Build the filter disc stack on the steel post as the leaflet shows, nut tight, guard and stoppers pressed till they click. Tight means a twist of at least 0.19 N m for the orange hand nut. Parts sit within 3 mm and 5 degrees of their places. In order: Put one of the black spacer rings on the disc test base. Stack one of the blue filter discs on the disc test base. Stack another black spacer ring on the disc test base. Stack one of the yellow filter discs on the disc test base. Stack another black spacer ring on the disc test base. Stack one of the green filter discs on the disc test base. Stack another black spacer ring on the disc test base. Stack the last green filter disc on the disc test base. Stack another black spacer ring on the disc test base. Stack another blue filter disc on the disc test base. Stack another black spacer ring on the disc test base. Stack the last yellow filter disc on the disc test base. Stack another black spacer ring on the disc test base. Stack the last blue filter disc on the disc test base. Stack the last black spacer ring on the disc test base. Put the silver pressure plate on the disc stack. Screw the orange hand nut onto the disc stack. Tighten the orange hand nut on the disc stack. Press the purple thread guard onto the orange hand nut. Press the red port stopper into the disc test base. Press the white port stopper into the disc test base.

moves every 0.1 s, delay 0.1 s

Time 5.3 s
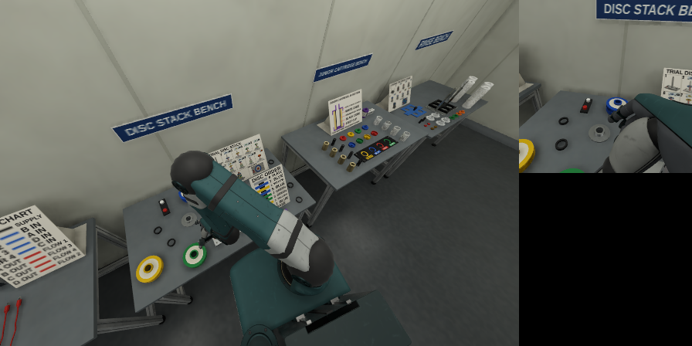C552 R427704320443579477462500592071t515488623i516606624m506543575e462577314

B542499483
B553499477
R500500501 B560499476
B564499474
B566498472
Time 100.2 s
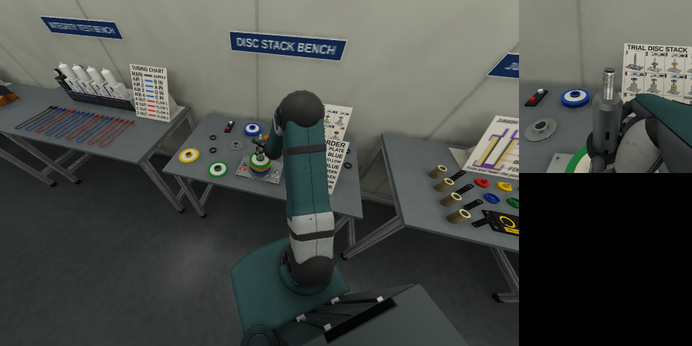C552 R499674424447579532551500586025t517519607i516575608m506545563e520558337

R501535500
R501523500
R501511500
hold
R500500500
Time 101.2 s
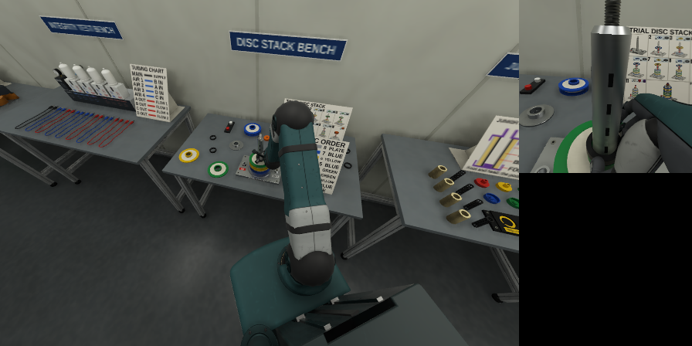C552 R499684424447579532552500586027t517518607i516576608m506545563e520566343

R501494499t499496503i499505503
R508484495500501500500t497493506i499507506m500499505
R514474490500503500500t499496504i499504505m500498507
R516472481t500497502i500501502m500498508
R513477473499502500500t500499500m500500506
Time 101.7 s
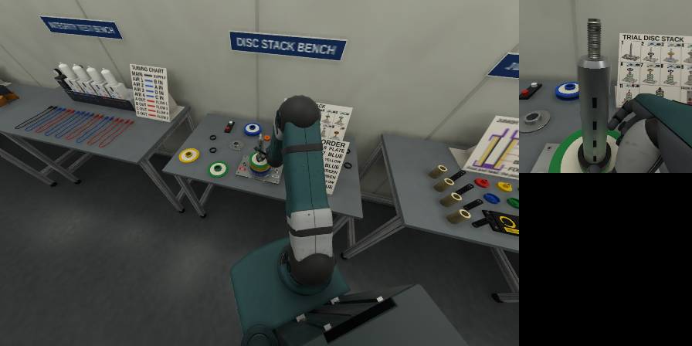C552 R503675420448579534554500584036t515512612i515583614m506543570e522558337

R503491464499499499500
R490504458499496498500t500500499i500499499m500500502
R473511464500492498500
R459511475501489499500t500501500i500499500m500500501
R451512487500488499500t500501500i500500499
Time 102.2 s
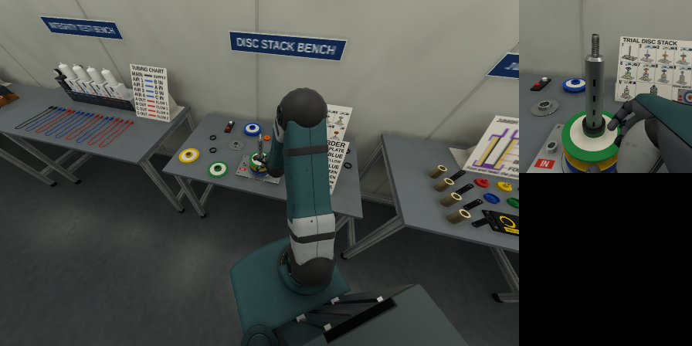C552 R496676402447580529546498589035t516512612i515581613m506543574e518553332

R448513496500489500500
R449517506498492502500
R451520514497494503500
R453522520497496503500
R456522523497496503500
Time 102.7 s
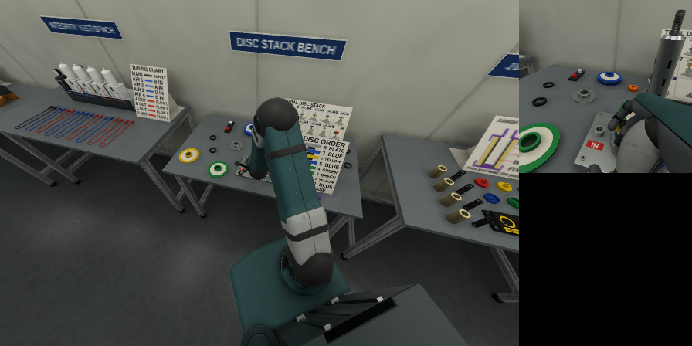C552 R471685406442579518533502594035t515512612i515581612m506544574e506563337

R457521524498496502500
R457520524500495501500
R457520525502494500500
R459519525503494500500
R464516522503494499500
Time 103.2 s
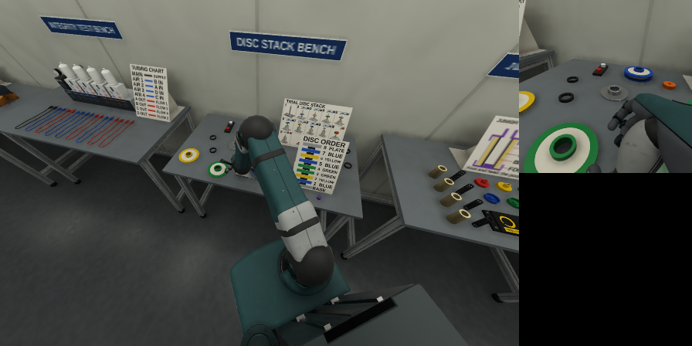C552 R448696418440579512523503597035t515512612i515581612m506544574e495579344

R472512517503495499500
R484506510
R495502504
hold
hold
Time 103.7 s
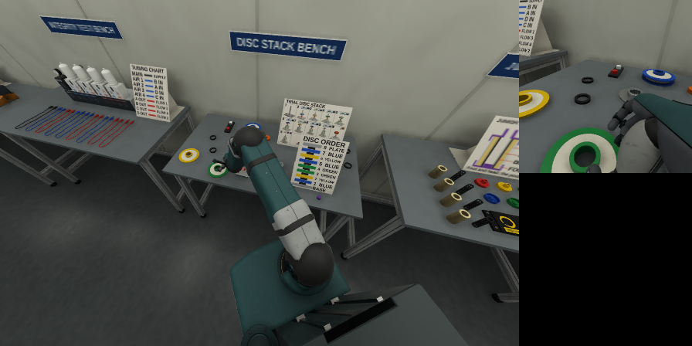C552 R440699422440579512519500598035t515512612i515581612m506544574e492586345

hold
hold
R491510502500499500500
R482521504500498500500
R481527504500498500500
R486523503500498500500t500502498i500499499
